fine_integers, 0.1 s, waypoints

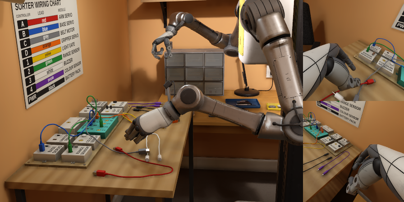R 498 -344 201, -12 32 -94, 94 34 0, 10, tips 17 32 122, 18 70 123, 6 47 80, -11 44 71. L 486 421 85, 58 -42 -70, -59 -81 0, 13, tips 15 -30 134, 16 -71 135, 7 -47 81, -11 -44 71. Base. Camera 206 1549 545, 18 -94 -28, -98 -17 -4
49778,-34435,20123,-16267,-23271,-2823,1025,1656,3170,12235,1815,6978,12343,649,4652,7977,-1091,4390,7104,48619,42134,8499,25682,-8392,10711,1291,1511,-2978,13450,1627,-7075,13509,653,-4702,8077,-1063,-4384,7100,0,0,0

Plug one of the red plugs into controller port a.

49809,-34500,20083,-16288,-23303,-2804,1036,1668,3228,12160,1789,6867,12278,628,4703,7939,-1089,4389,7113,52374,39387,7651,25684,-8397,10704,767,1564,-3645,13300,1677,-6676,13459,643,-4684,8050,-1048,-4344,7009,6,-80,-11
